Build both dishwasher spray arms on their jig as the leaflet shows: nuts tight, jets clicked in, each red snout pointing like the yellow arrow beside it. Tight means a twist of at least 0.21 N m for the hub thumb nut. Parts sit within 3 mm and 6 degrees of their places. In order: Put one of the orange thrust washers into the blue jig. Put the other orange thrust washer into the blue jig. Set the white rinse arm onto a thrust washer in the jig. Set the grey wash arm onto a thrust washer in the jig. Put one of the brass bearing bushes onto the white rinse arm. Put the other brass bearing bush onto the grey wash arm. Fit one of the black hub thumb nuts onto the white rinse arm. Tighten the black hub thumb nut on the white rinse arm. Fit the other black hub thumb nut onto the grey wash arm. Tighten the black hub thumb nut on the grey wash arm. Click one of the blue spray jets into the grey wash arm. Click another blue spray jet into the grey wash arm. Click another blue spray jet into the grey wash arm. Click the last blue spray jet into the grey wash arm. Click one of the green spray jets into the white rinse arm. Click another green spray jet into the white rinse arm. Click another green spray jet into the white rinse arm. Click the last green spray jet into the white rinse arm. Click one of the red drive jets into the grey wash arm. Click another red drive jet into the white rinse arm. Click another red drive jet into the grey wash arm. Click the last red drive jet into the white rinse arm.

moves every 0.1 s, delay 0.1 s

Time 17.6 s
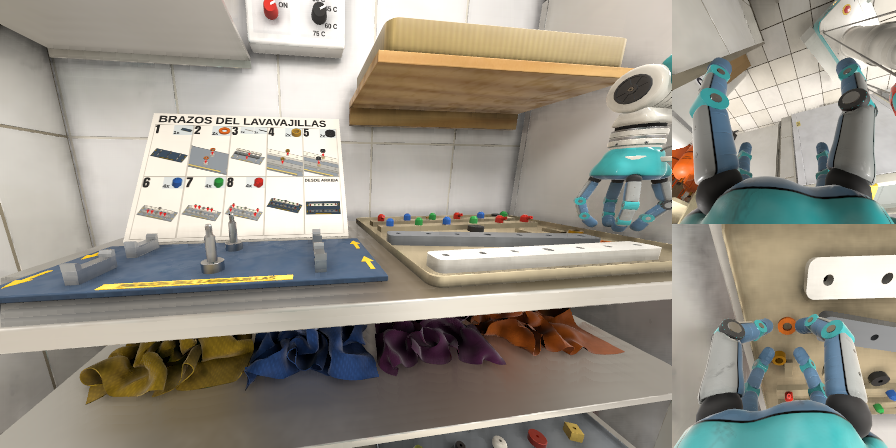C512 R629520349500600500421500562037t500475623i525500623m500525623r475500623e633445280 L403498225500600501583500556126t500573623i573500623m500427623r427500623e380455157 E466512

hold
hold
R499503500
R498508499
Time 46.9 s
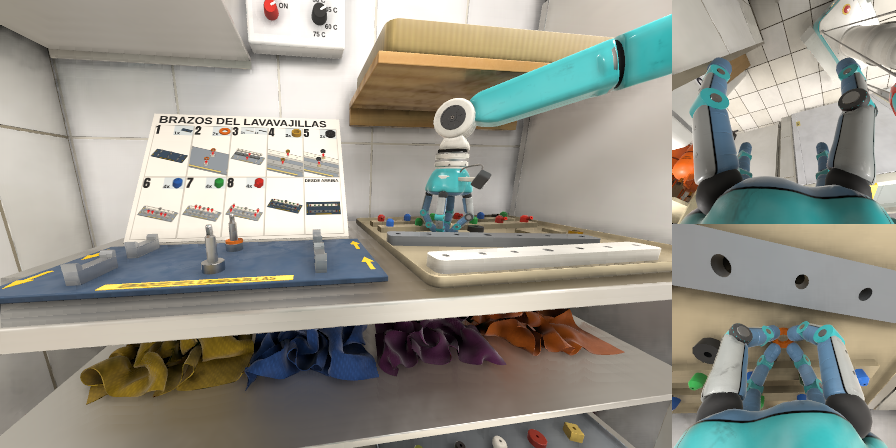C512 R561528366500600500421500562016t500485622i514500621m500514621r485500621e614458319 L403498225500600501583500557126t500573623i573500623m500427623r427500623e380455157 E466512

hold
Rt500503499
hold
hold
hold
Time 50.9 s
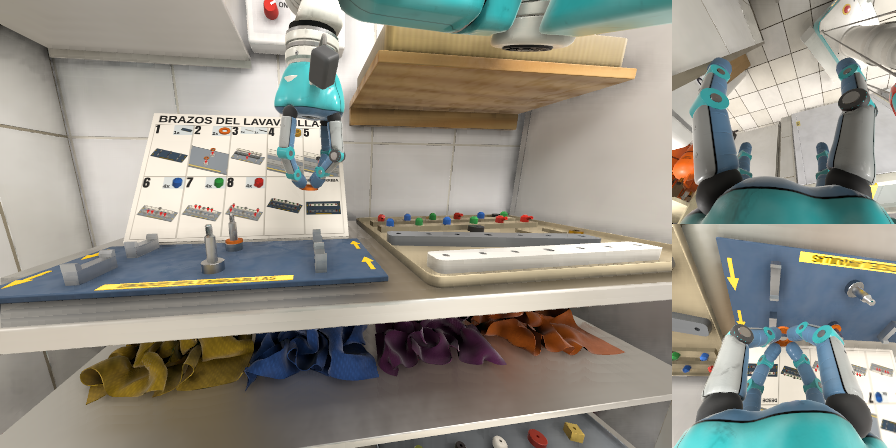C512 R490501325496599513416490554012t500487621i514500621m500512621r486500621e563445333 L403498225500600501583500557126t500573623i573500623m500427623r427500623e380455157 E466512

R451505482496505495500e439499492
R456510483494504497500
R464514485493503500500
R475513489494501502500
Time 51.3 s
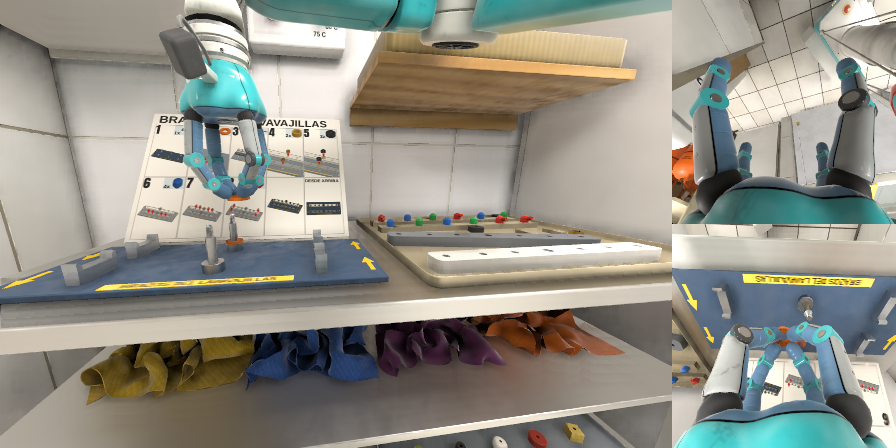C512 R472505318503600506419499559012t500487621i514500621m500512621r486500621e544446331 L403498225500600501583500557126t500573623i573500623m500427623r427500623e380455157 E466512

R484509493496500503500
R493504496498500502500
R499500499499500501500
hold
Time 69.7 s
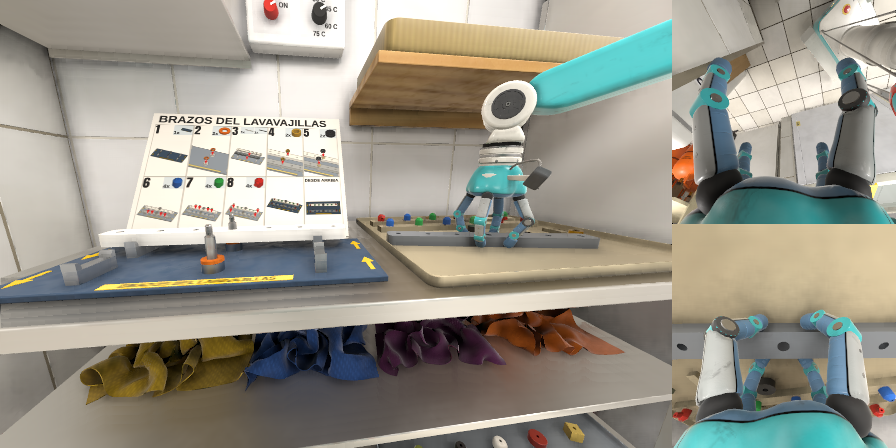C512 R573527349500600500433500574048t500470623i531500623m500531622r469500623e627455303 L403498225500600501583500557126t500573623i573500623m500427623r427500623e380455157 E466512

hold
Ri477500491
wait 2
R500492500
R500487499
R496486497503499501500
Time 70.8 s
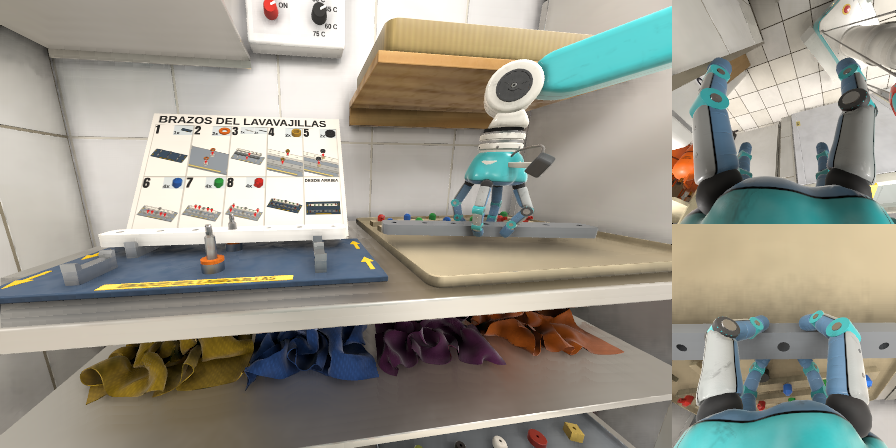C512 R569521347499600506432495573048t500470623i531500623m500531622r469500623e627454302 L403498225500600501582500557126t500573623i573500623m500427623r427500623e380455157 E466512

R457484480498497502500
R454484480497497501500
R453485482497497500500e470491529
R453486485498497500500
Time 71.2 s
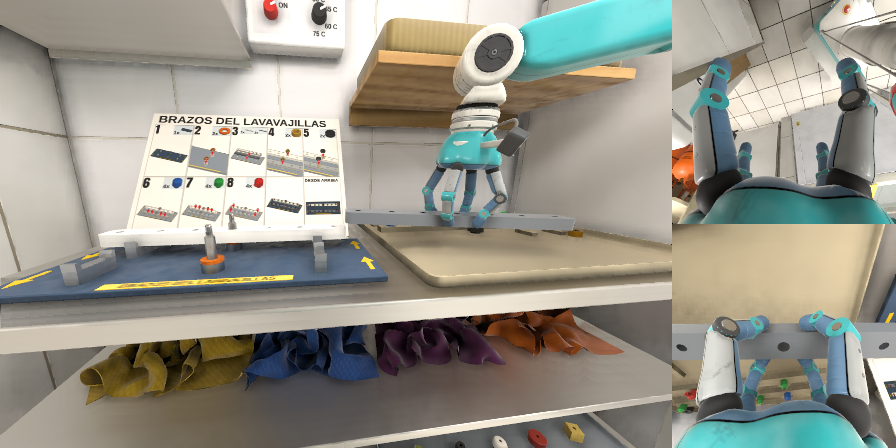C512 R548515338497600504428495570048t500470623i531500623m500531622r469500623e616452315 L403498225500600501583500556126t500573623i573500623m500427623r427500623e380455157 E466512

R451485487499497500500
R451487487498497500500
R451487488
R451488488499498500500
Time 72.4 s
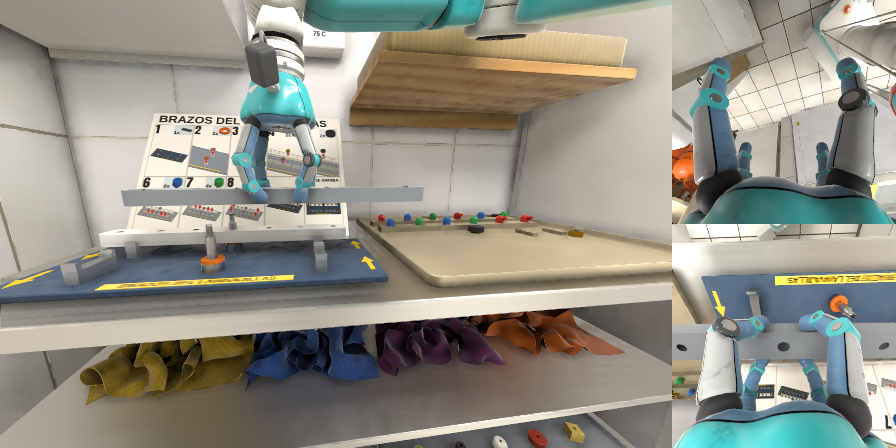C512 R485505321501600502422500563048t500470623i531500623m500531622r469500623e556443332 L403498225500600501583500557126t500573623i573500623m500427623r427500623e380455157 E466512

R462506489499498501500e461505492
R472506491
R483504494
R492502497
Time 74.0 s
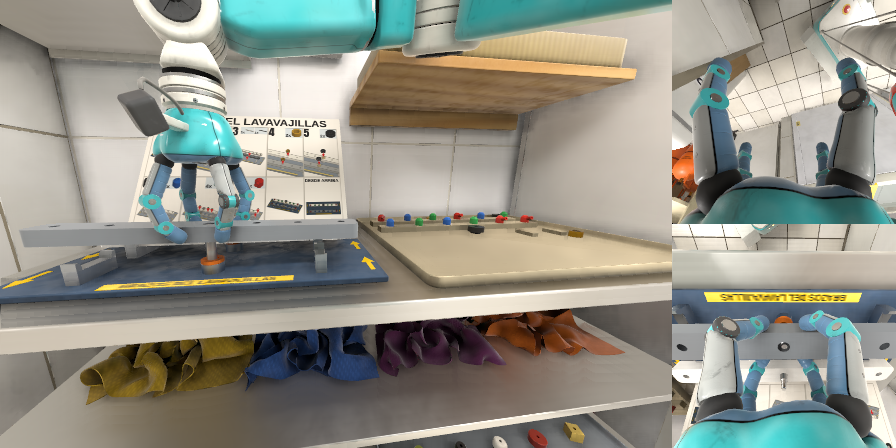C512 R466517316499600501420499561048t500470623i531500623m500531622r469500622e537450330 L403498225500600501583500557126t500573623i573500623m500427623r427500623e380455157 E466512

R501508499
R501507499t500512496i483500494m499482494r518500494
Rt500504499i494500499m500494499r506500499
R501500499t500499500i501500500m500501500r499500500
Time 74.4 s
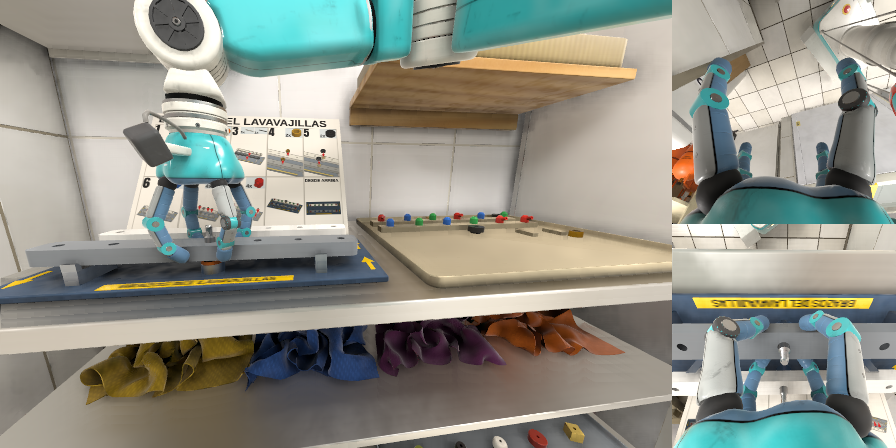C512 R466522316499600501421499561049t500469623i531500623m500531623r469500623e536453331 L403498225500600501582500557126t500573623i573500623m500427623r427500623e380455157 E466512

Rt500498500i502500500m500502500r498500500
Rt500497500i503500500m500503500r497500500
Rt500496500i504500500m500503500r496500500
Rt500492500i508500500m500507500r493500500
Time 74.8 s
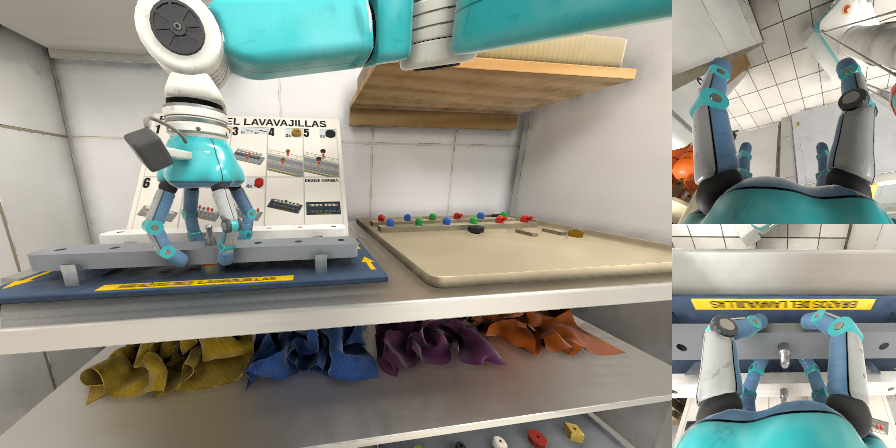C512 R466522316499600501420499561055t500466623i534500623m500534623r466500623e536453331 L403498225500600501582500557126t500573623i573500623m500427623r427500623e380455157 E466512

Rt500494500i506500500m500508500r493500500
Rm500504500r496500500
Rr499500500
hold
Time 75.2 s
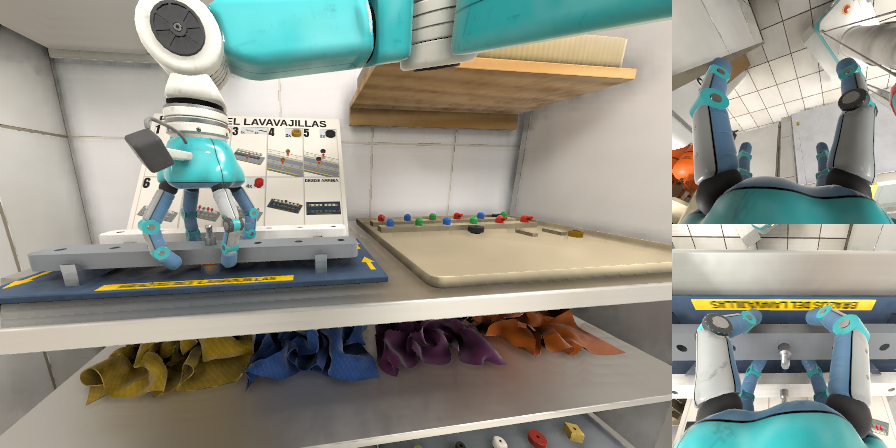C512 R467522316499600501420499561068t500460623i540500623m500541623r460500623e536453331 L403498225500600501583500557126t500573623i573500623m500427623r427500623e380455157 E466512

hold
R500490500
R500482500
R502475499e504485496
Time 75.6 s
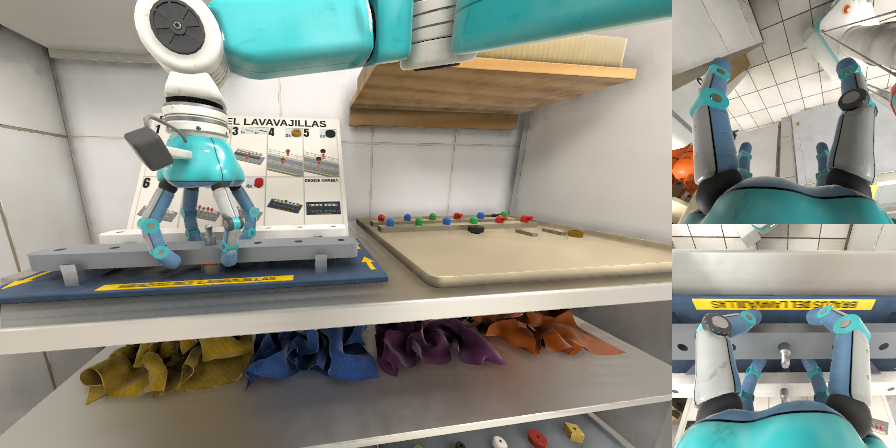C512 R466520316499600501420499560068t500460623i540500623m500541623r460500623e537452330 L403498225500600501583500557126t500573623i573500623m500427623r427500623e380455157 E466512

R504472500500501500500
R512475502500502500500
R523480505500503500500t500504500i496500500m500496500r504500500
R536485508500504501500t500512500i488500500m500488500r512500500
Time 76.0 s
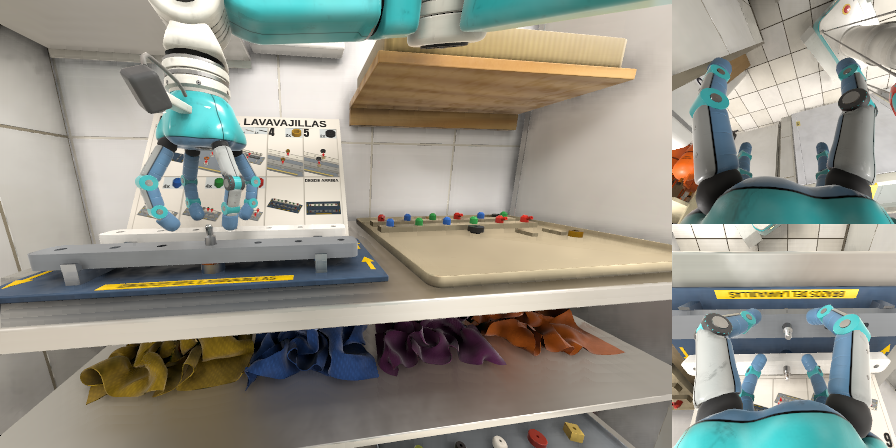C512 R470510317499600501422499562067t500460623i540500623m500541623r460500623e543445330 L403498225500600501583500557126t500573623i573500623m500427623r427500623e380455157 E466512

R546491510501505501500t500512500r512500500
R551496512501505500500t500512500i488500500m500488500r512500500
R552499513501505500500t500510500i489500500m500488500r511500500e552497502
R551501513500505500500t500503499i496500499m500496499r504500499e552498498
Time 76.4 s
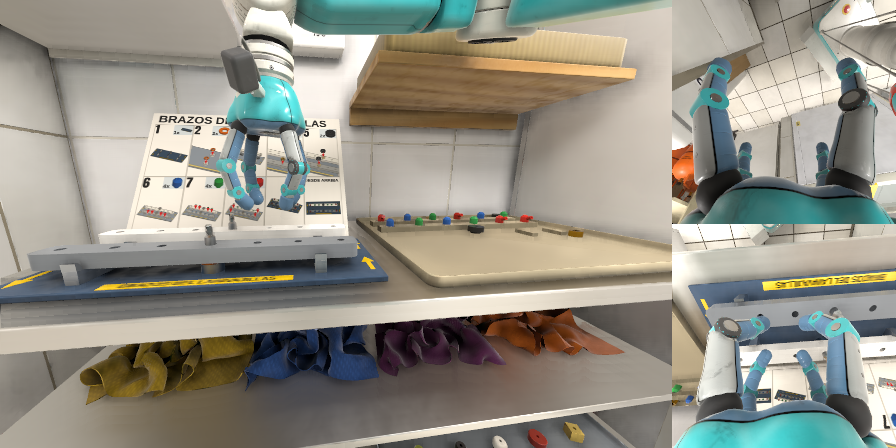C512 R490507322498600502426497568041t500474623i527500623m500528623r473500623e565444333 L403498225500600501583500557126t500573623i573500623m500427623r427500623e380454157 E466512

R551501512500505500500t500509497i488500496m500488496r513500496
R552501512500506500500t500501500i499500500m500499500r501500500
R552501513501506500500t500506498i491500497m500491497r509500497
R551502513501505499500t500499502i501500502m500501502r498500502
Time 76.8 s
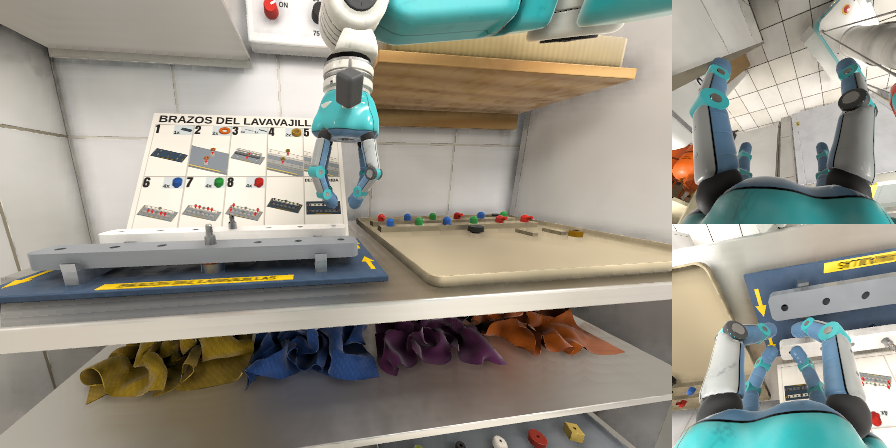C512 R512508328497600503432496574026t500480622i520500622m500520622r481500622e589446329 L403498225500600501582500557126t500573623i573500623m500427623r427500623e380455157 E466512

R552502513501505499500t500502499i496500499m500496499r504500499
R552502513500506500500t500508497i489500495m500489495r512500495
R552502513500506500500t500498501i503500501m500502501r498500501
R552503513501505500500t500496502i506500503
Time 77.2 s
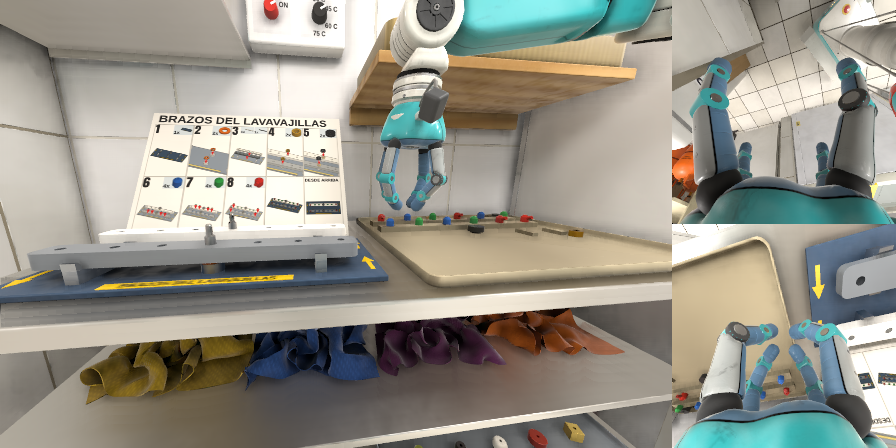C512 R535510334498600504439496579014t500485620i512500619m500513619r488500619e610450319 L403498225500600501582500557126t500573623i573500623m500427623r427500623e380455157 E466512

R551503513501505500500
R551503512501506500500
R550503512502506501500r498500501
R551504513502506501500
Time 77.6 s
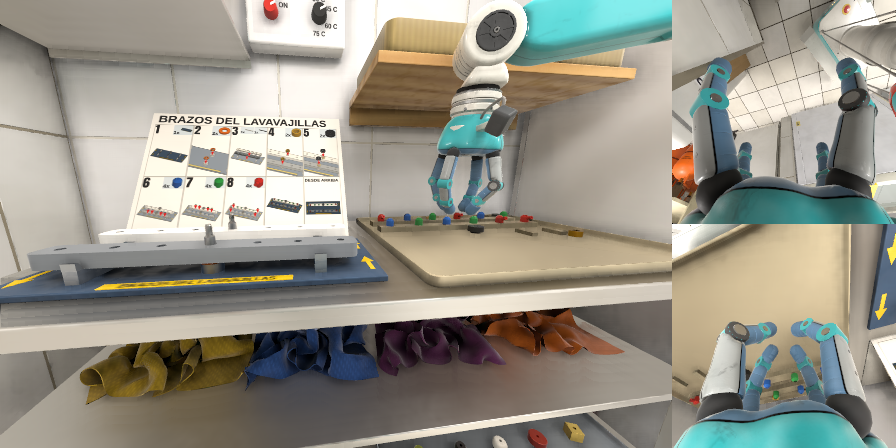C512 R557512339497600505446494584026t500480623i520500623m500520623r481500623e626454303 L403498225500600501582500557126t500573623i573500623m500427623r427500623e380455157 E466512

R552505514502506501500e523510466
R551506515503505501500
R549506515503505501500
R550506516503506501500
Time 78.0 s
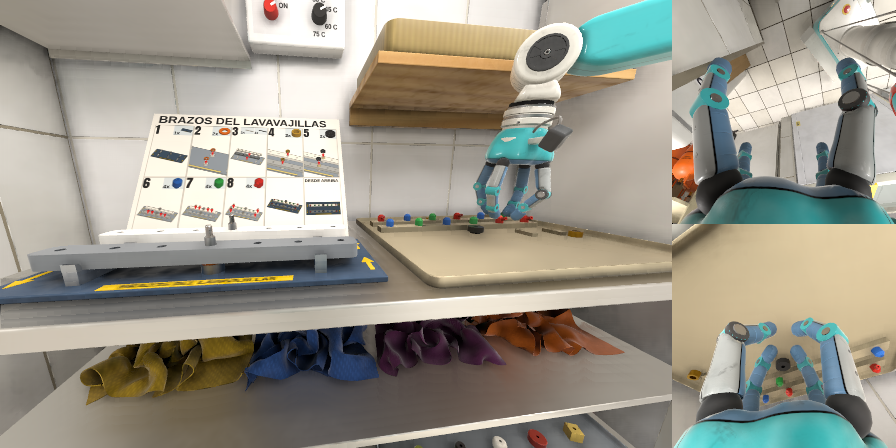C512 R580515346496599509453490588027t500480623i520500623m500520623r480500623e635457289 L403498226500600501582500557126t500573623i573500623m500427623r427500623e380455157 E466512

R550507517504506502500
R550507518503506501500e507506483
R548507518502506501500
R548506519500505500500
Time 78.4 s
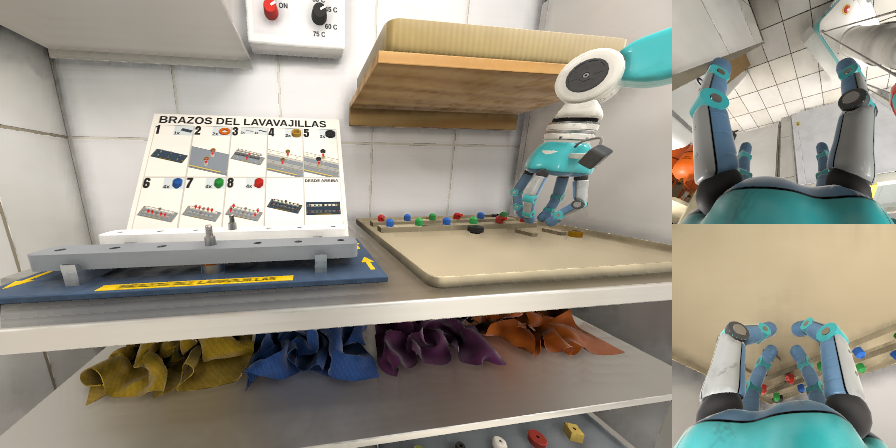C512 R601518353494599514461485591027t500480623i520500623m500520623r480500623e638459282 L403498225500600501583500556126t500573623i573500623m500427623r427500623e380455157 E466512

R549505518498505499500
R544503517495505498500
R539502515492505497500
R529500511491504497500
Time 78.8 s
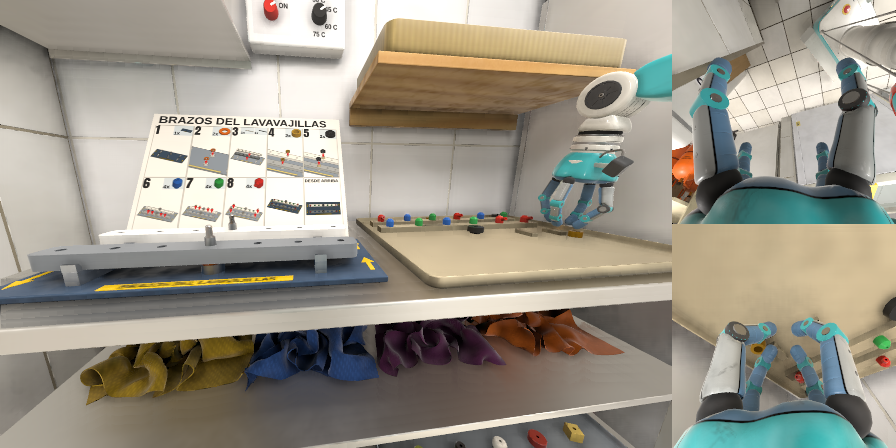C512 R622521361496600509468491594027t500480623i520500623m500520623r480500623e636458287 L403498225500600501582500557126t500573623i573500623m500427623r427500623e380455157 E466512

R520499507493502497500
R510498503496501498500
hold
hold
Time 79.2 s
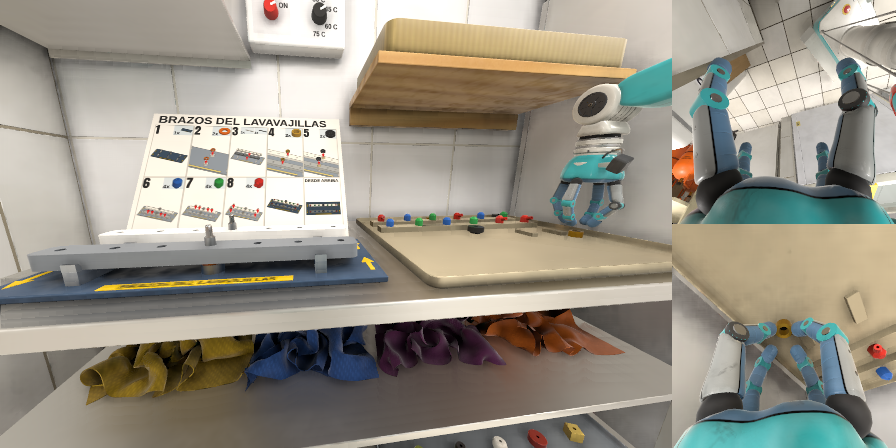C512 R629521364500600500471500596027t500480623i520500623m500520623r480500623e634457292 L403498225500600501582500557126t500573623i573500623m500427623r427500623e380455157 E466512

R499503499
R499508499
R499511499
R500510499
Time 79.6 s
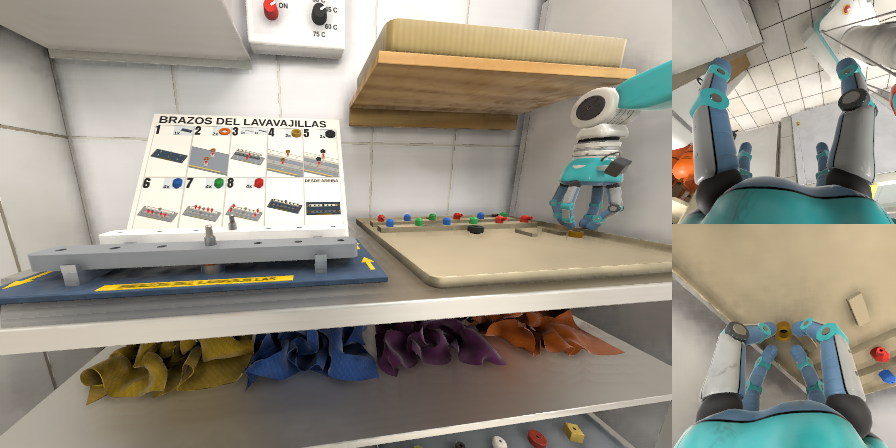C512 R629523363500600500471500596027t500480623i520500623m500520623r480500623e634457292 L403498225500600501582500557126t500573623i573500623m500427623r427500623e380455157 E466512

R500505499
hold
hold
R500499500t500504500i496500500m500497501r504500500
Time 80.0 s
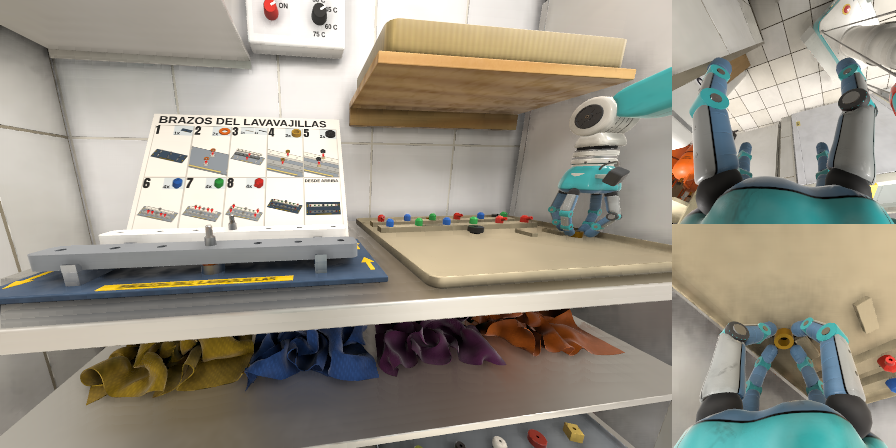C512 R629526363500600500471500596027t500480623i520500623m500520623r480500623e634457292 L403498226500600501583500557126t500573623i573500623m500427623r427500623e380455157 E466512

Ri495500500m500496501r505500500
Rt500505500i495500500m500496500r505500500
Rt500505500i495500500m500495500r506500500
Rt500505500m500494500r501500500
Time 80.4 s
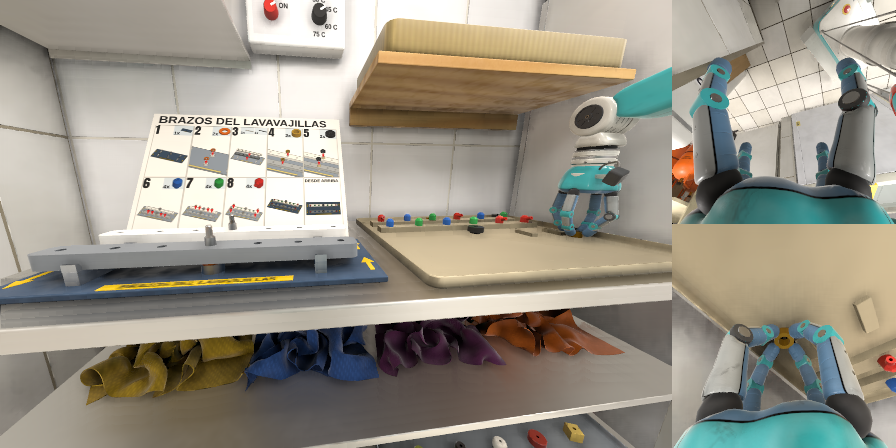C512 R629526363500600500471500596019t500484623i516500624m500517623r484500624e634457292 L403498225500600501583500557126t500573623i573500623m500427623r427500623e380455157 E466512

Rt500502499i496500498m500496498r505500498
Rt500505497i491500495m500491495r510500495
Rt500508495i486500492m500486492r515500492
Rt500506497i491500496m500491496r510500495
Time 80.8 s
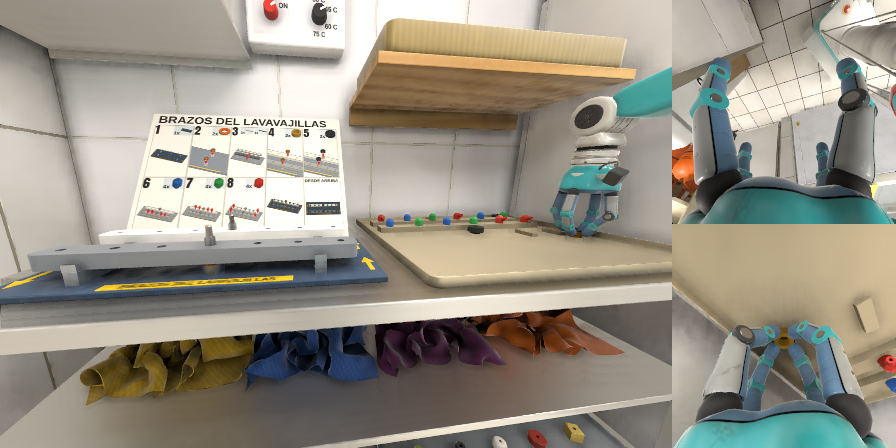C512 R629526363500600500471500596017t500485623i515500623m500515623r485500623e634457292 L403498225500600501583500557126t500573623i573500623m500427623r427500623e380455157 E466512

Ri491500496
hold
hold
R500492500e502504497
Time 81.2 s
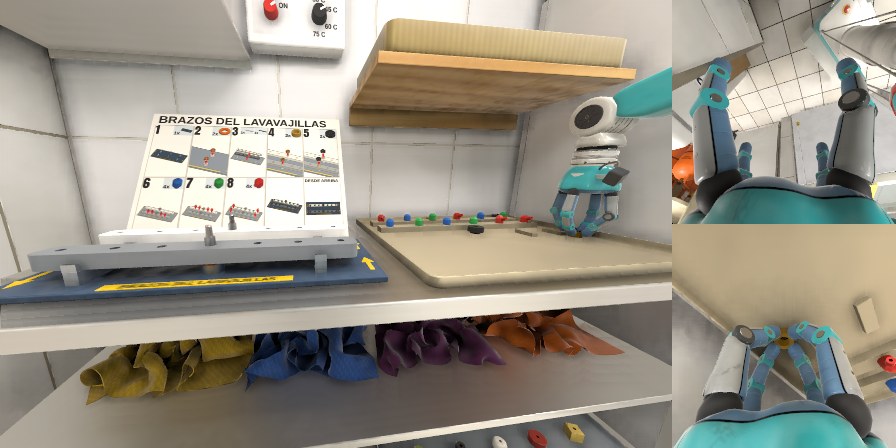C512 R629526363500600500471500596017t500485623i515500623m500515623r485500623e634457293 L403498225500600501583500557126t500573623i573500623m500427623r427500623e380455157 E466512

R499487499501500500500e503504495
R497488498506499501500
R492491496511498503500
R479490493513496504500
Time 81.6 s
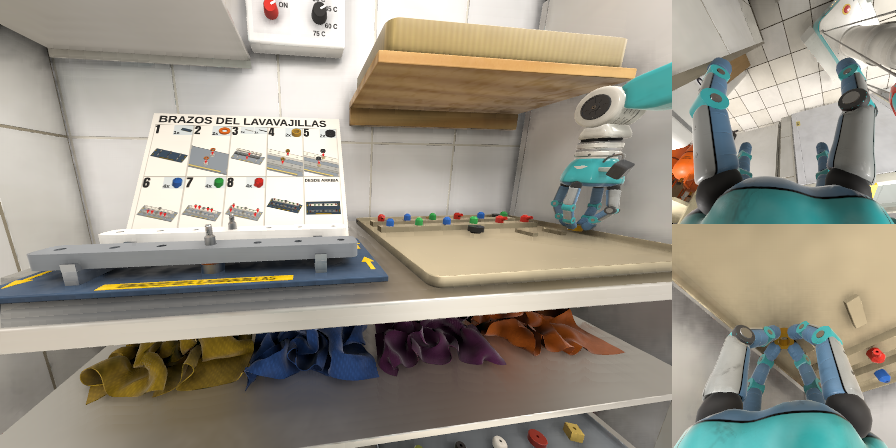C512 R628523363499600506470494595017t500485623i515500623m500515623r485500623e635458290 L403498225500600501583500557126t500573623i573500623m500427623r427500623e380455157 E466512

R467488490512495503500
R457487489509494502500
R451487488506494502500
R448488488504494501500e500502501
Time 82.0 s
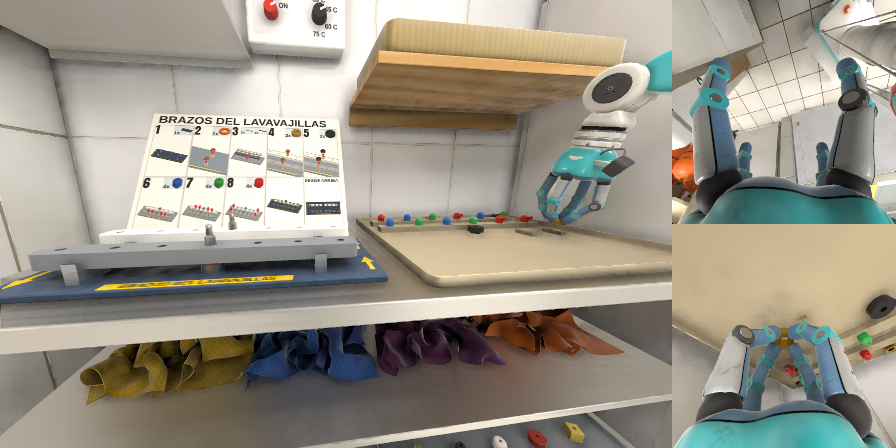C512 R612518359494598521463478590017t500485623i515500623m500515623r485500623e639459280 L403498225500600501582500557126t500573623i573500623m500427623r427500623e380455157 E466512

R447488488503494500500
R447488489502494500500
R447489490501494500500
R447490491500494500500
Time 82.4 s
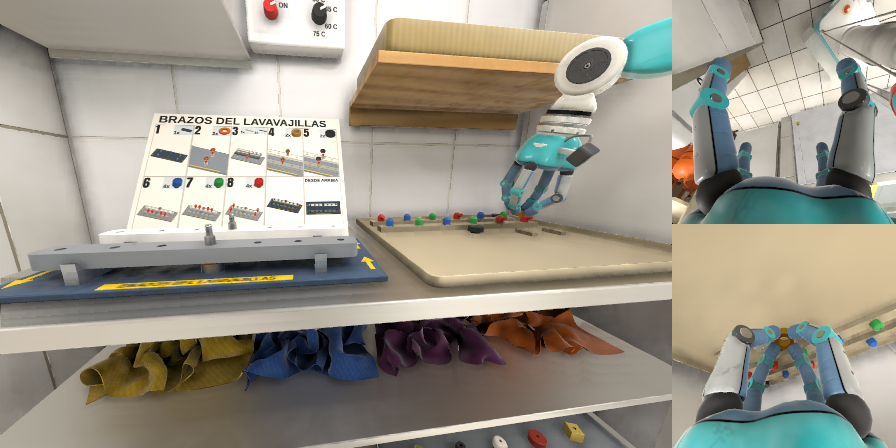C512 R588513354492596525455474586017t500485623i515500623m500515623r485500623e638459282 L403498225500600501583500556126t500573623i573500623m500427623r427500623e380455157 E466512

R447491491500494500500
R447492491500494500500
R447492492500494499500
R447492492500495499500
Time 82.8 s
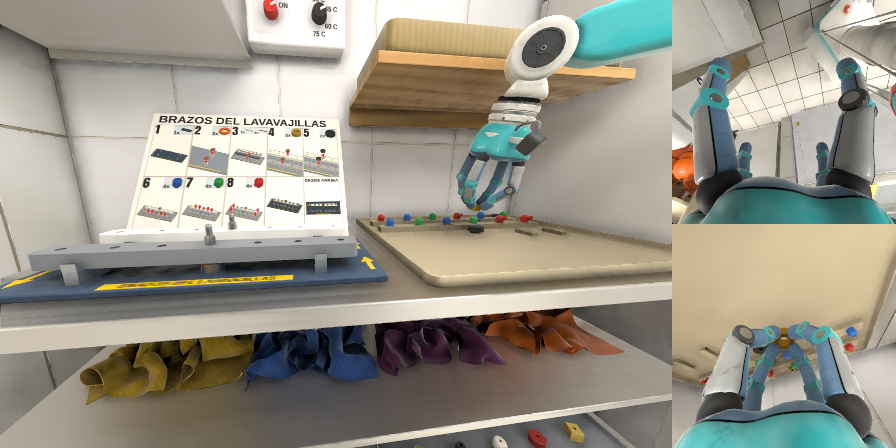C512 R562510350490597524447475581017t500485623i515500623m500515623r485500623e629454299 L403498225500600501583500557126t500573623i573500623m500427623r427500623e380455157 E466512

R446493492501495499500
R446494492500494499500
R446494491500494499500e460488536
R447494491500495499500
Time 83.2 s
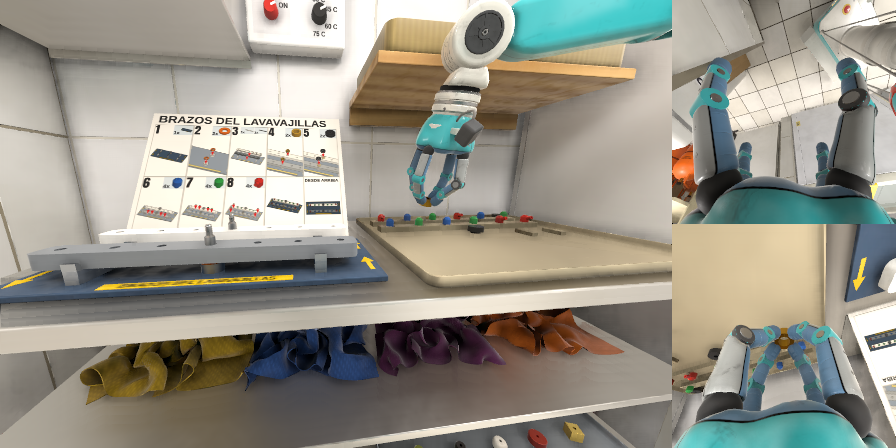C512 R541508347490597524440475576017t500486623i515500623m500515623r485500623e618452313 L403498225500600501583500557126t500573623i573500623m500427623r427500623e380455157 E466512

R447493491500495498500
R447495491499495497500
R446495492498495497500
R446495492498495497500e442490517
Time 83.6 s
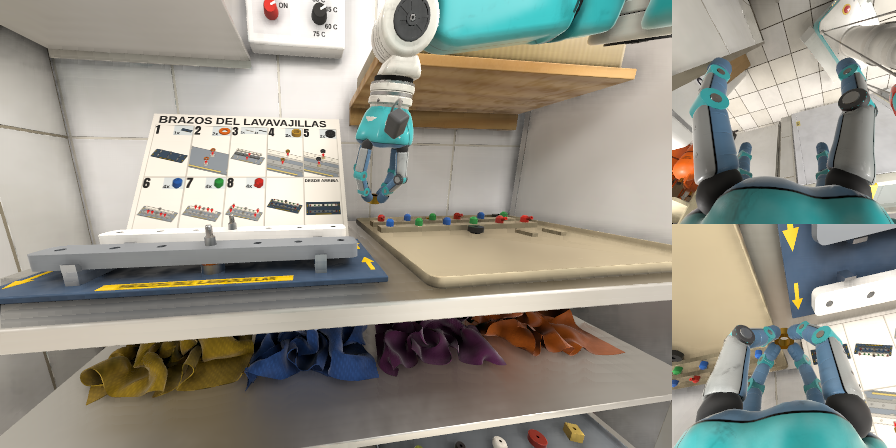C512 R517507344493597522434479572017t500486623i515500623m500515623r485500623e597447326 L403498225500600501583500557126t500573623i573500623m500427623r427500623e380455157 E466512

R447495493498495496500e441492512
R446495494497495495500e439497509
R446497494495495495500e439501505
R446499494494495496500
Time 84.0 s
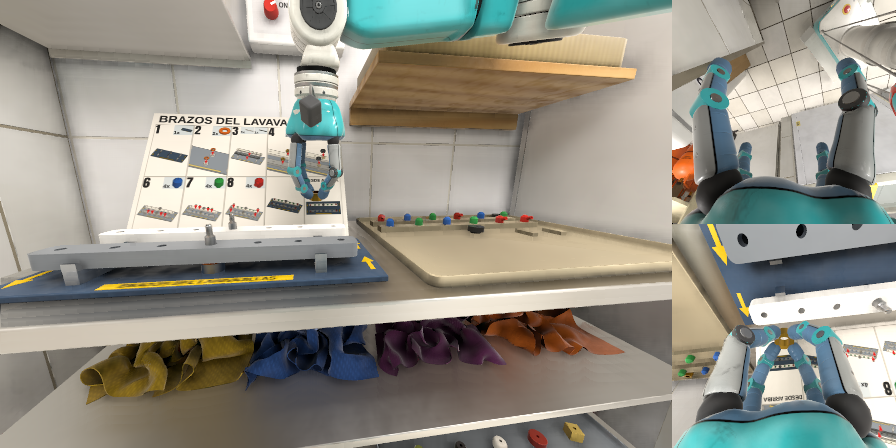C512 R491506340499599516427488567017t500486623i515500623m500515623r485500623e564445333 L403498225500600501583500557126t500573623i573500623m500427623r427500623e380455157 E466512

R447501494494495497500
R451503495493495499500m500490495
R457504495492495500500
R468503496493497501500
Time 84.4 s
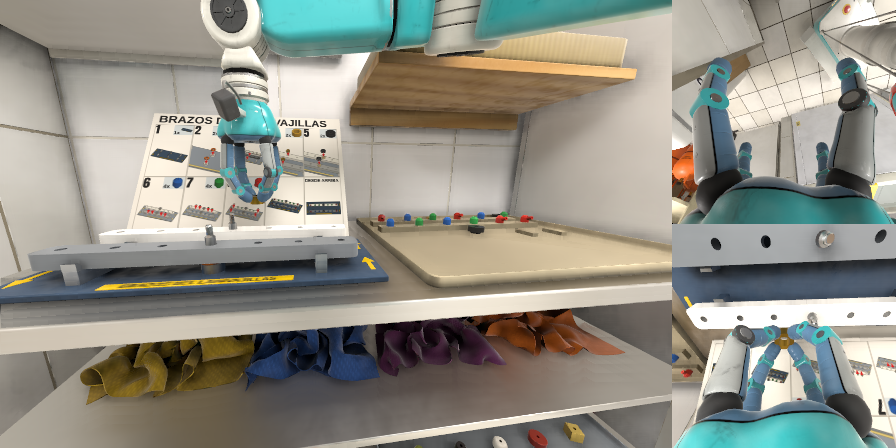C512 R469508338501600504422498562016t500486623i515500623m500515623r485500623e541450331 L403498225500600501583500557126t500573623i573500623m500427623r427500623e380455157 E466512

R479503497495498502500m500491496
R490500498
hold
hold
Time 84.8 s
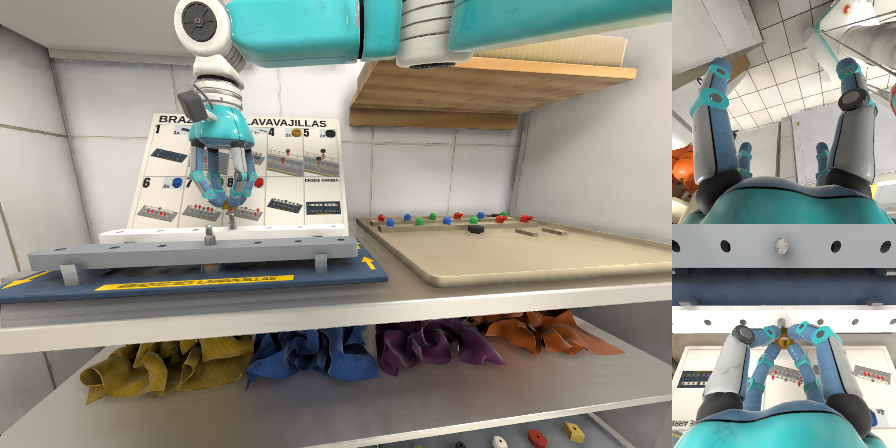C512 R463509337500600500421500561016t500486623i515500623m500515623r485500623e535453330 L403498225500600501583500556126t500573623i573500623m500427623r427500623e380455157 E466512

R501498500500500500500
hold
hold
R502502499
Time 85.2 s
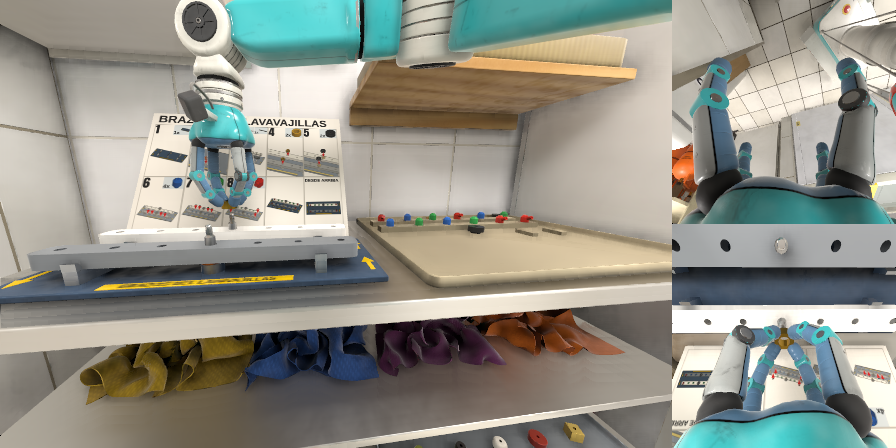C512 R463509337500600500421500561016t500486623i515500623m500515623r485500623e535453330 L403498225500600501582500557126t500573623i573500623m500427623r427500623e380455157 E466512

R503505498499500499500
R503506499
R501507499e500501500
R500509500
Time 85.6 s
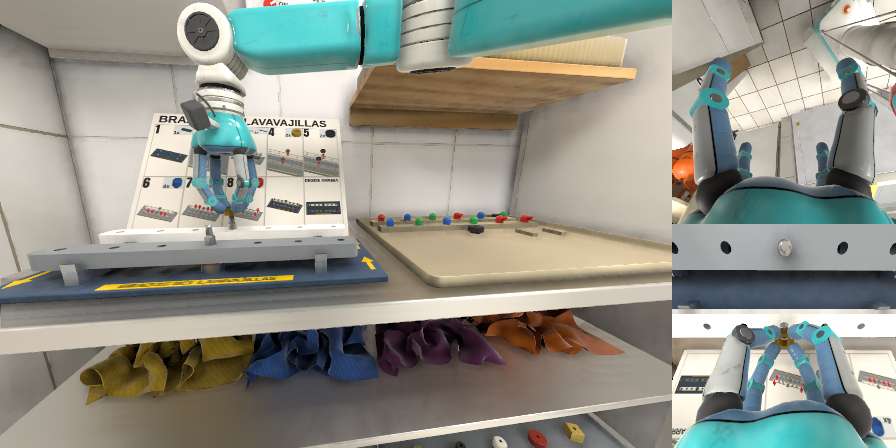C512 R464512337501600499421502561016t500486623i515500623m500515623r485500623e536454331 L403498225500600501583500556126t500573623i573500623m500427623r427500623e380455157 E466512

R500509499
R501509499
R501507499t500504498i494500497m500493497r507500497
Rt500501499i498500499m500498499r502500499
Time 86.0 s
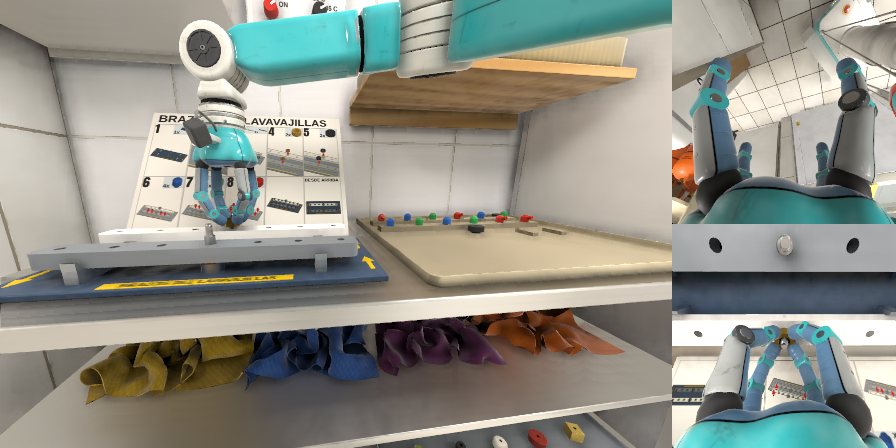C512 R464517337501600499421501561017t500486623i515500623m500515623r485500623e536456331 L403498225500600501583500557126t500573623i573500623m500427623r427500623e380454157 E466512

R500500500t500499500i501500500m500501500r499500500
Rt500498500i502500500m500502500r498500500
Rt500497500i503500500m500503500r497500500
Rt500496500i504500500m500504500r496500500
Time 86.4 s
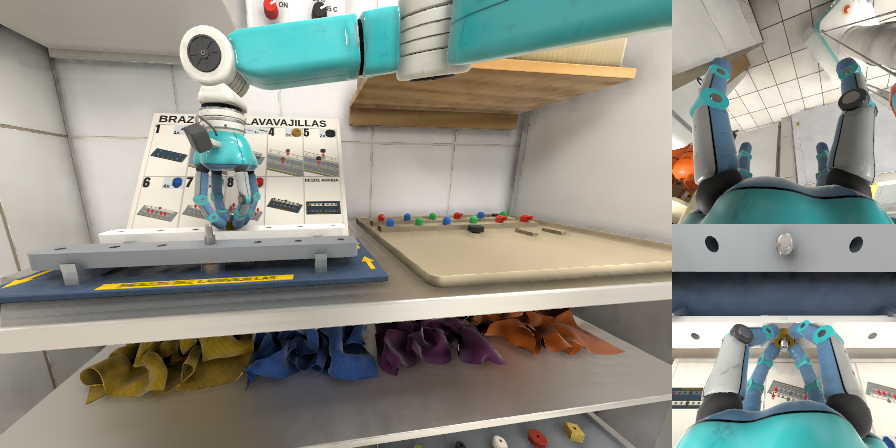C512 R464517337501600499421501561021t500483623i517500623m500518623r483500623e535456331 L403498225500600501583500557126t500573623i573500623m500427623r427500623e380454157 E466512

Rt500493500i507500500m500506500r493500500
hold
Rm500504500
hold
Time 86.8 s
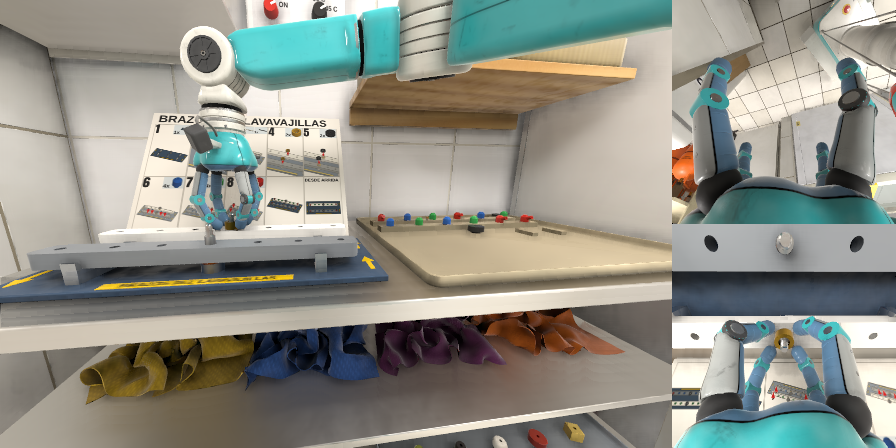C512 R464517337501600499421501561032t500477623i523500623m500522623r477500623e535456331 L403498225500600501583500557126t500573623i573500623m500427623r427500623e380454157 E466512

hold
hold
R501493499
R501488499
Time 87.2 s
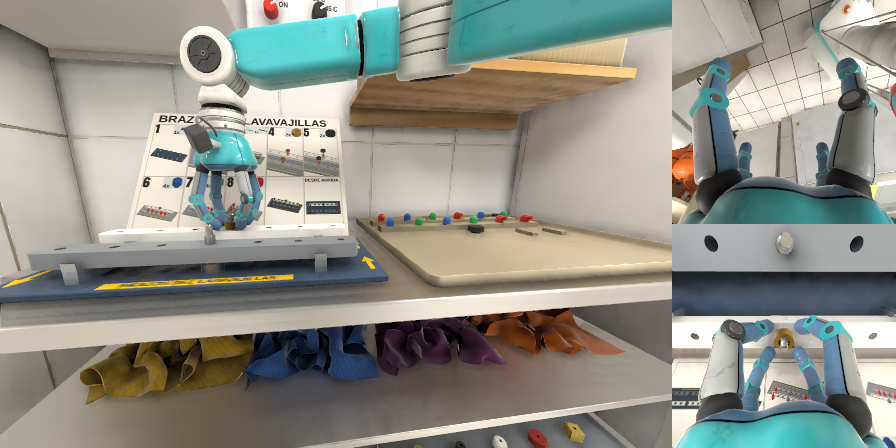C512 R464516337501600499421501561035t500476623i524500623m500524623r476500623e536456331 L403498225500600501583500557126t500573623i573500623m500427623r427500623e380454157 E466512

R501485499
R501486499
R500491499
hold
